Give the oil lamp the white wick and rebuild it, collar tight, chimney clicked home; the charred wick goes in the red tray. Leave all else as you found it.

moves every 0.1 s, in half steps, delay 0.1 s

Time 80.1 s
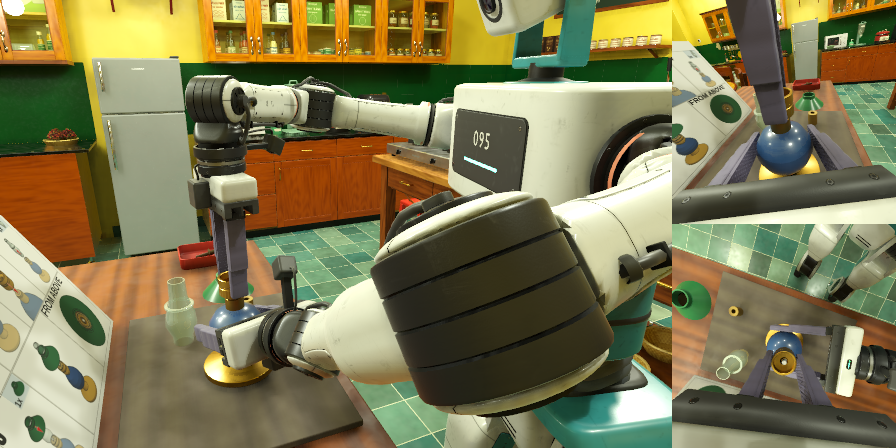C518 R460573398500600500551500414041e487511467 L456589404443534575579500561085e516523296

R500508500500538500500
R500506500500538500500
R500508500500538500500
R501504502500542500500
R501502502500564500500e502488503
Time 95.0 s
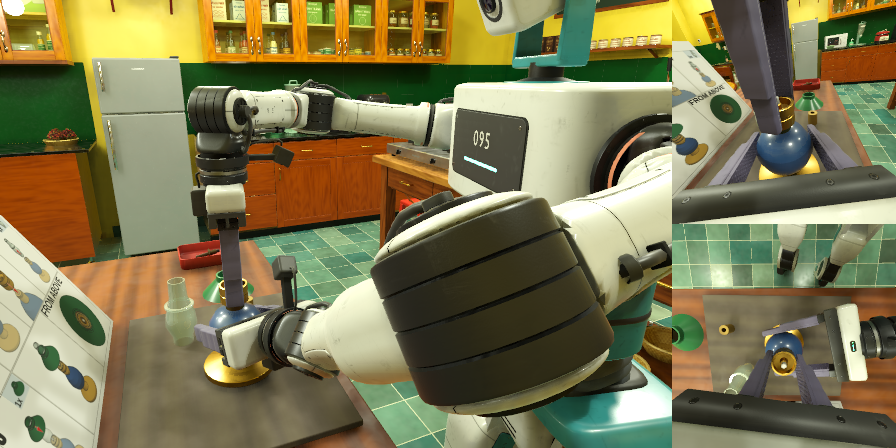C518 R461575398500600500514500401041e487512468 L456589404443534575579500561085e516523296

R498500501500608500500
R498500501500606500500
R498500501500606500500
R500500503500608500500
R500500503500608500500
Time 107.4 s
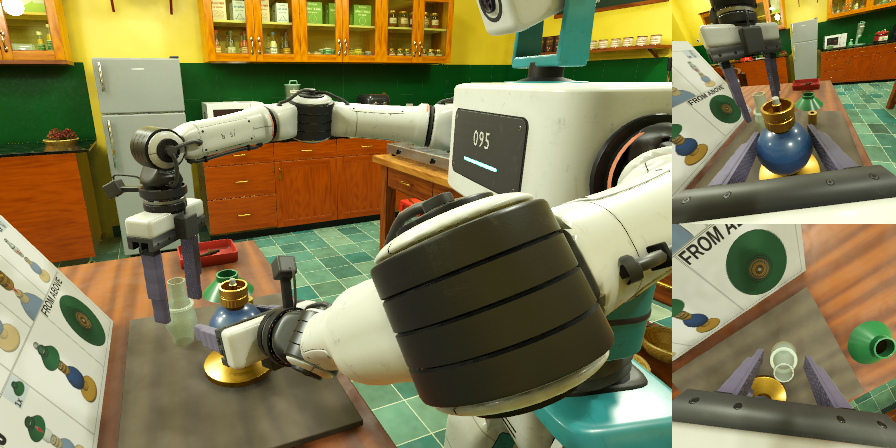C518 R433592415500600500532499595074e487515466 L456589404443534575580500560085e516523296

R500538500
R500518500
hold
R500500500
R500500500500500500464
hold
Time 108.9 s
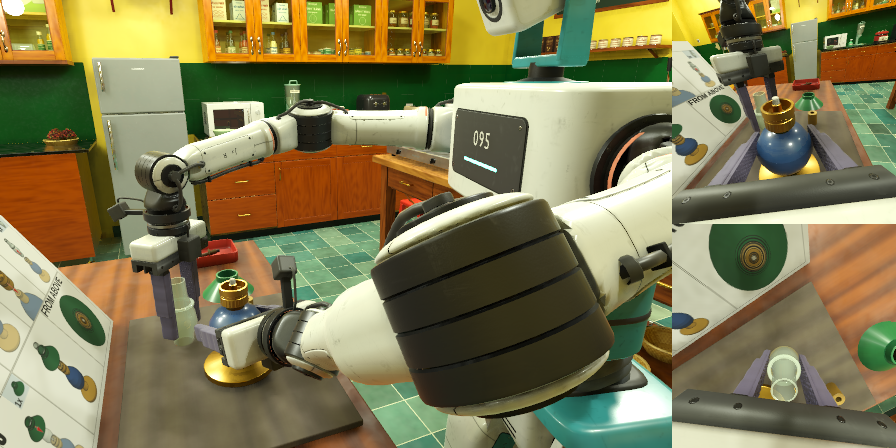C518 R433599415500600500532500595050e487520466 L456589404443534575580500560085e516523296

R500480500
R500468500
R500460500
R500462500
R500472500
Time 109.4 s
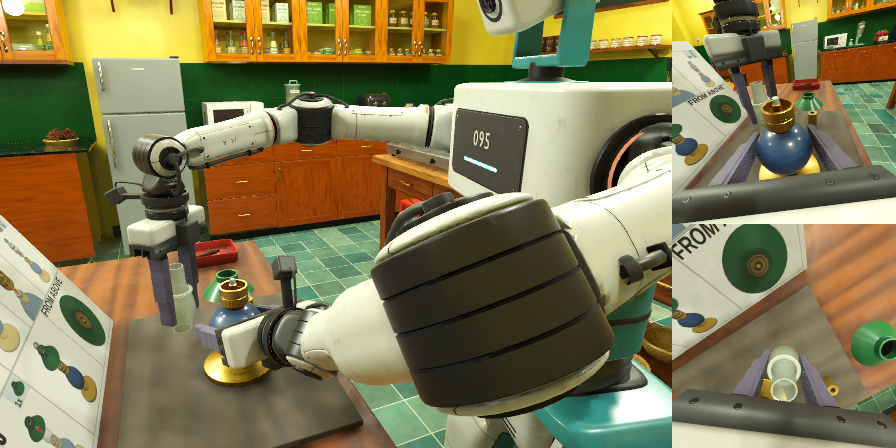C518 R433592415500600500532500595050e487517467 L456589404443534575580500560085e516523296

hold
R500496500
R500500500
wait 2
R500498500
R500492500500496500500
R502474499500484500500
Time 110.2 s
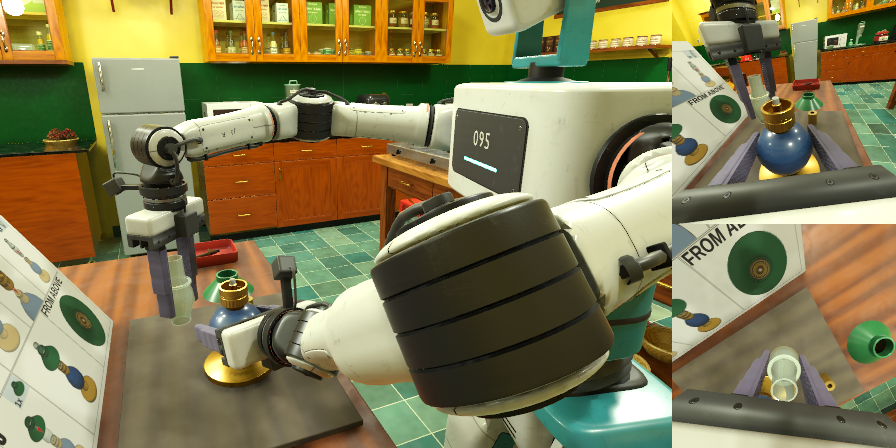C518 R433589415500600500532500595050e487515466 L456589404443534575580500560085e516523296

R505456496500470500500
R510442493500464500500
R520434490500462500500
R528432484500462500500
R533438480500464500500
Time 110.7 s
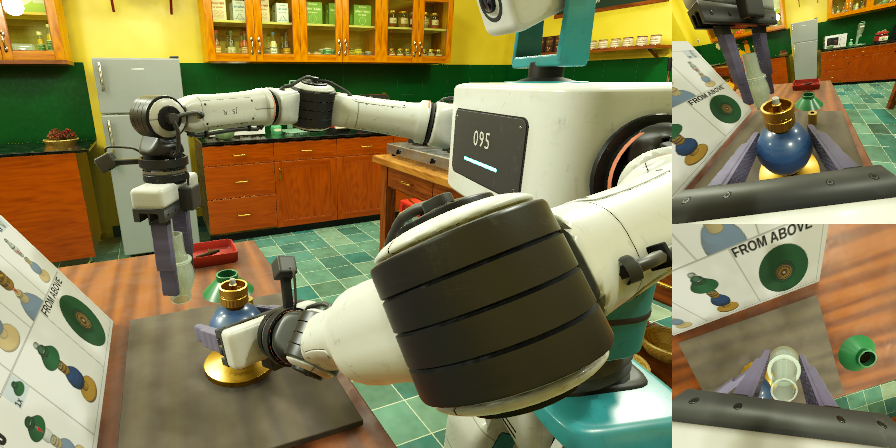C518 R435576414500600500505500600050e488509467 L456589404443534575580500560085e516523296

R539444475500464497500e509466498
R545448473500462497500
R550454469500462500500
R553460467500464500500
R556470465499464498500
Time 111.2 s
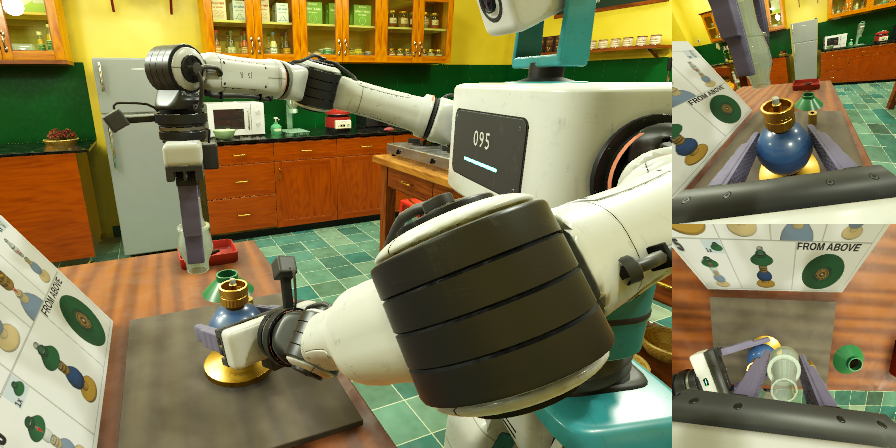C518 R446561407499600500470500595050e490500468 L456589404443534575580500561085e516523296

R556482465499462498500
R548504471502462499500
R534524479502466499500
R519532488499480498500
R505530496
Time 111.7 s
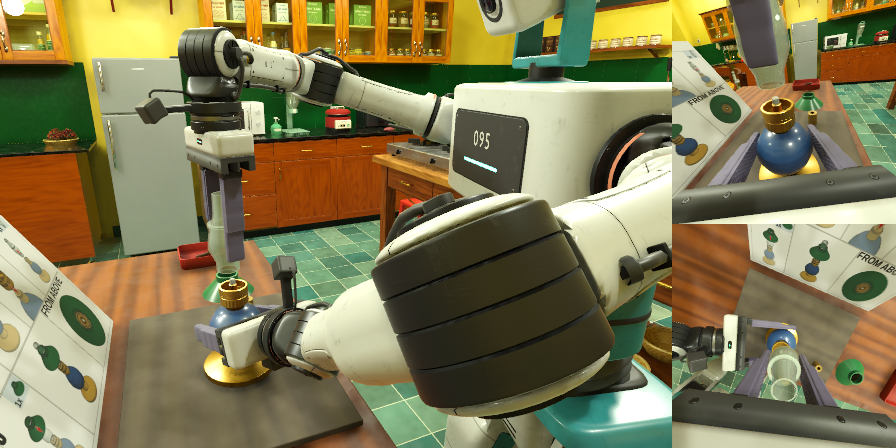C518 R460559398500600501439499579050e490499466 L456589404443534575580500561085e516523296

R500518500
hold
hold
hold
R498506501
R498512501
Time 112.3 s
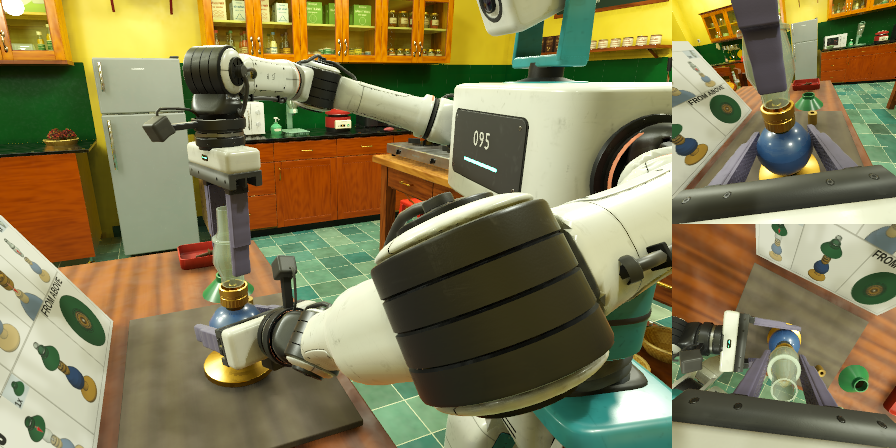C518 R460563398500600500437500578050e490501467 L456589404443534575580500561085e516523296

R500514500
R500512500
R500512500
R500512500
R500510500
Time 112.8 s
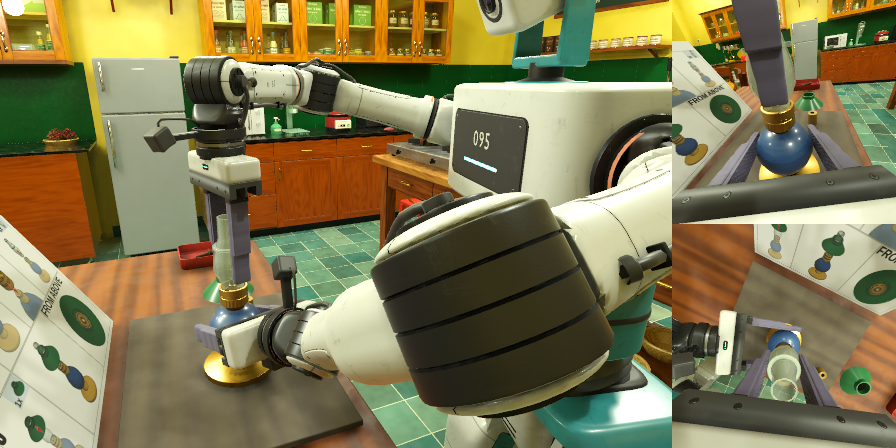C518 R460567398500600500437500578050e489502468 L456589404443534575580500561085e516523296

hold
hold
R498504501
R498498501
hold
hold
R500498500500500500524
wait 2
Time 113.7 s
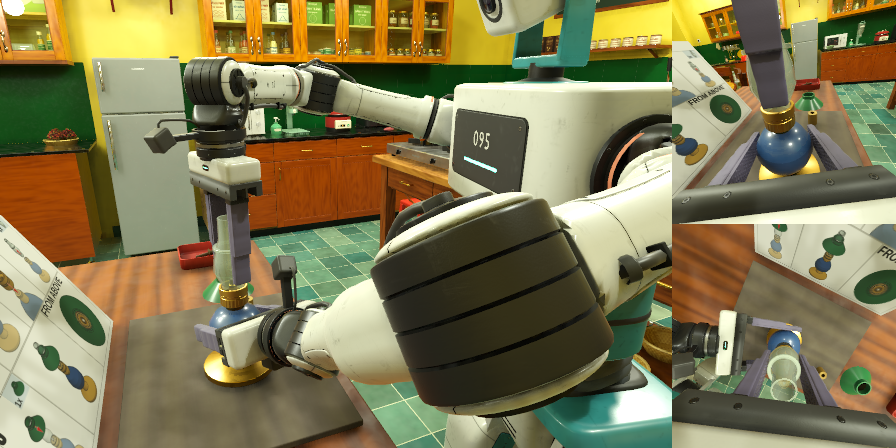C518 R460567398500600500437500578050e489502467 L456589404443534575580500561085e516523296

hold
hold
R500500500
R500494500
R500484500
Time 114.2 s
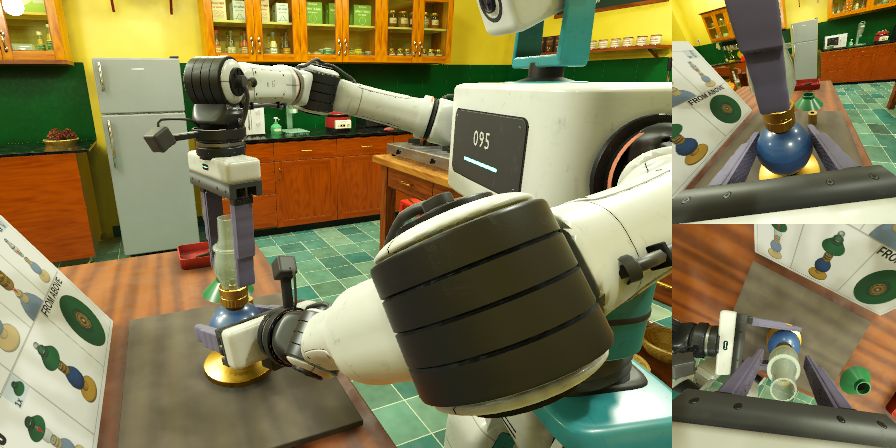C518 R460566398500600500437500578074e489502467 L456589404443534575580500561085e516523296

R500468500
R500450500
R500434500
R500420500
R498418507
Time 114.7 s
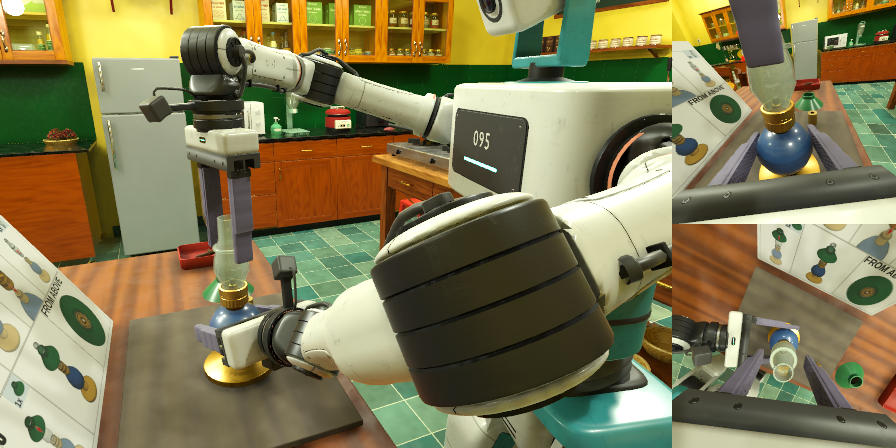C518 R460553398500600500437500578074e491495466 L456589404443534575580500561085e516523296

R495428519
R487448543500500500493
R479476571
R474502588
R472522595e511512570
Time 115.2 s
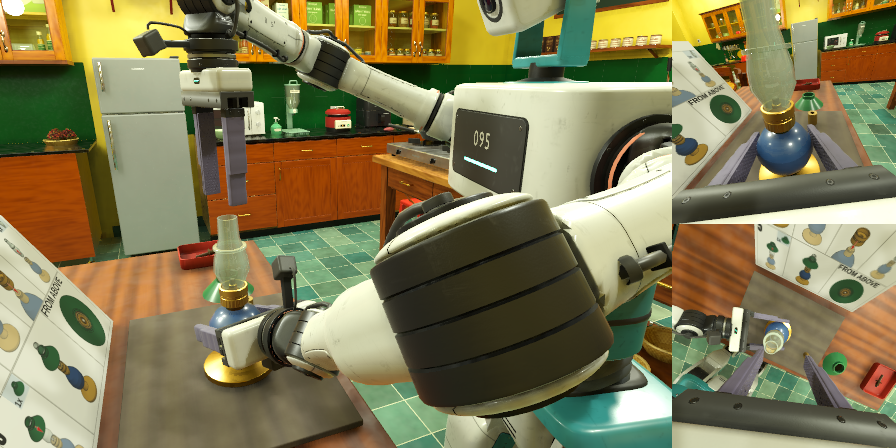C518 R457539407500600499437500578069e493491471 L456589404443534575580500561085e516523296

R472536595
R472544592
R474552591
R476558587
R475562582
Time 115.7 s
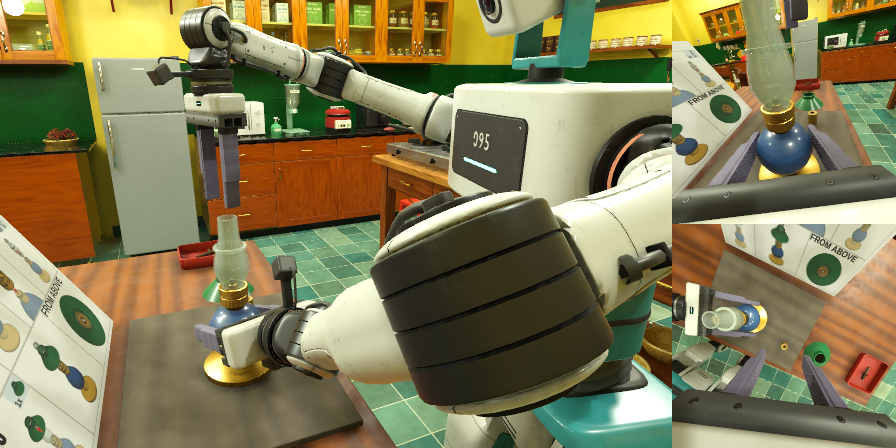C518 R450549433500600499437501578067e497498490 L456589404443534575580500561085e516523296

R475566579
R476570577
R478574573
R481578567
R482584562
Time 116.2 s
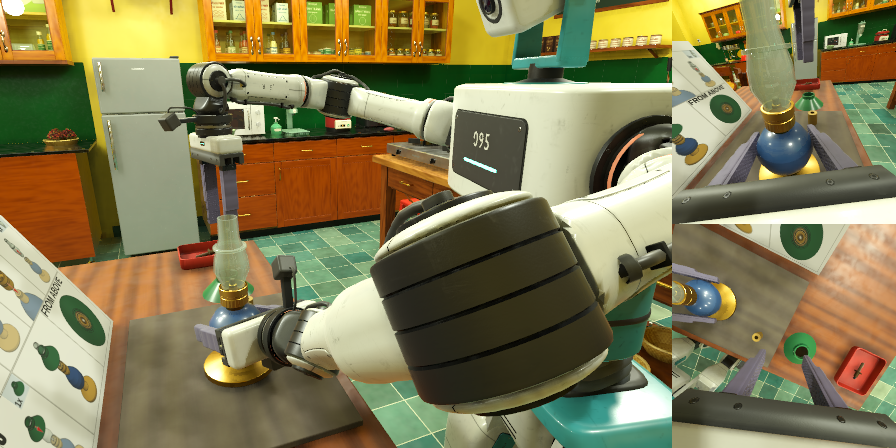C518 R443570457500600499437501578067e501510504 L456589404443534575580500561085e516523296

R485584549501500502500e510528520
R490582536
R493568523
R497550512
R498528504
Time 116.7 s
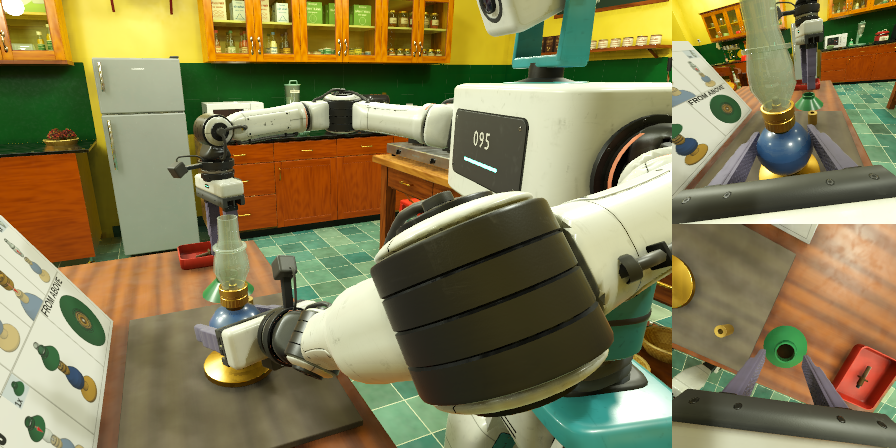C518 R439591467500600500437500578067e503518508 L456589404443534575580500561085e516523296

R500512500
hold
hold
hold
R500510500
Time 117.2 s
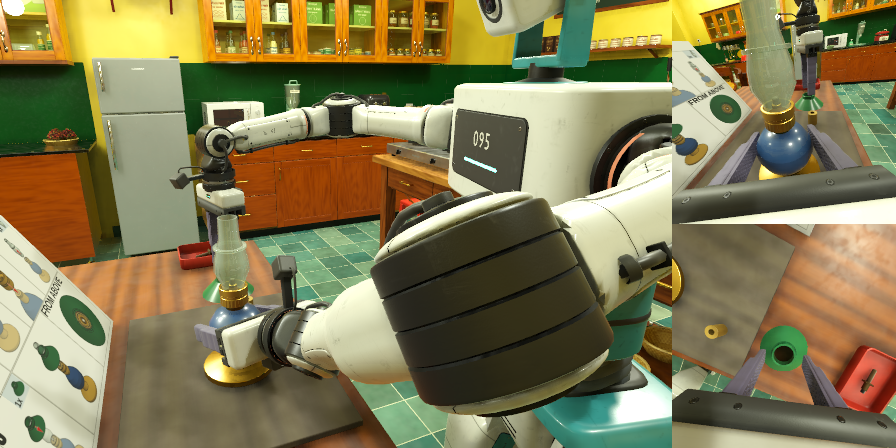C518 R439594468500600500437500578067e503518508 L456589404443534575580500561085e516523296

R500522500
R502526499
R502522499
R502514499
hold
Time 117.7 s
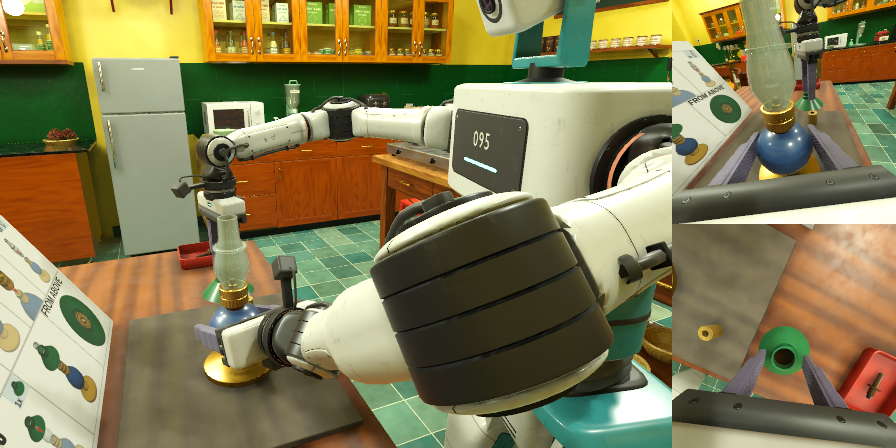C518 R440599467500600500437500578067e502520507 L456589404443534575580500561085e516523296

R500500500
R500500500500500500470
hold
hold
hold
hold
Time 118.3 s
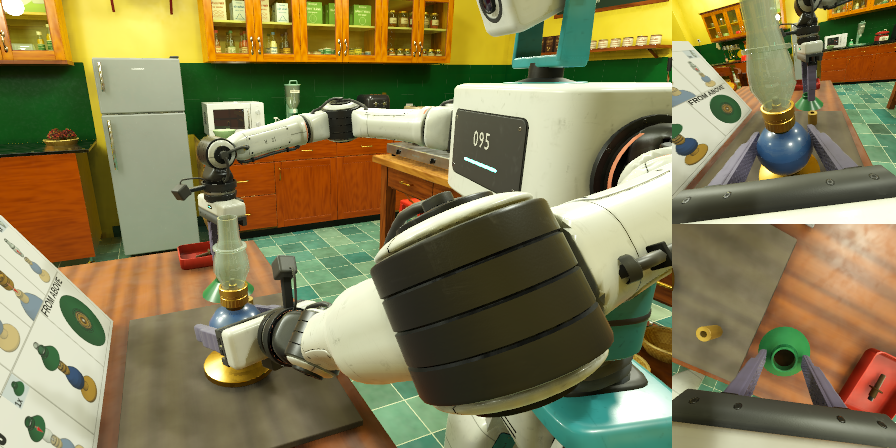C518 R440599467500600500437500578053e502521507 L456589404443534575580500561085e516523296

hold
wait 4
R500490500
R500476500
R500454497
R501432492
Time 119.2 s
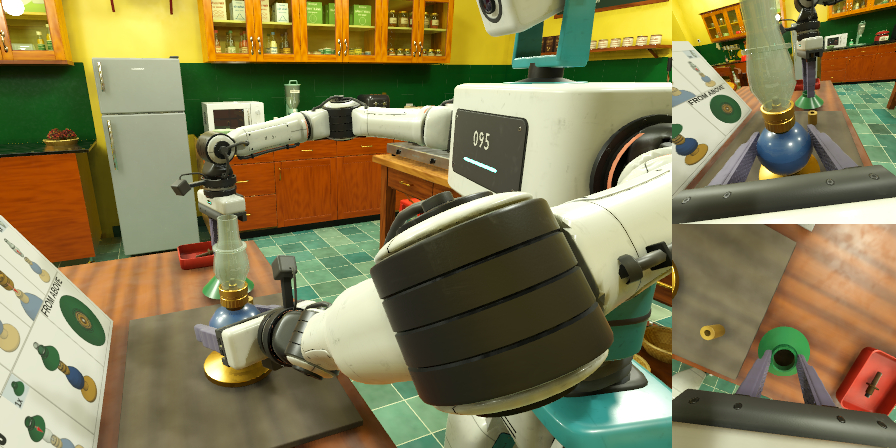C518 R440596467500600500437500578046e503520508 L456589404443534575580500561085e516523296

R504412482
R508402471
R512400460
R515402453e492452476
R516408442
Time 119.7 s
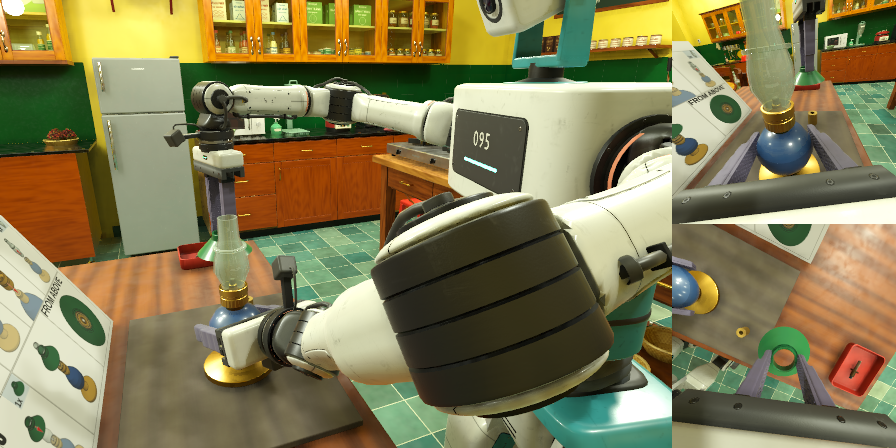C518 R442568458499600500437500578046e502508504 L456589404443534575580500561085e516523296

R517412437
R520418431
R522422427
R523426422
R524430419
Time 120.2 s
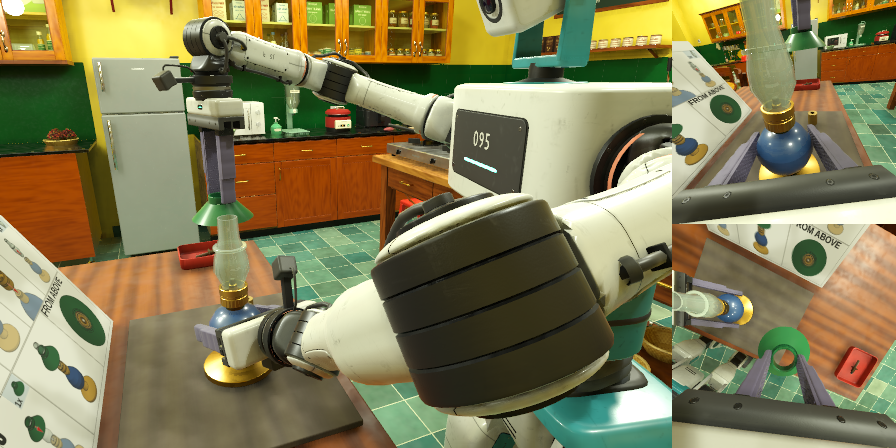C518 R447548441500600500437500578046e499499495 L456589404443534575580500561085e516523296

R524436413e494450436
R526442409e500444432
R527450407e500456427
R527462404e497470424
R527478404
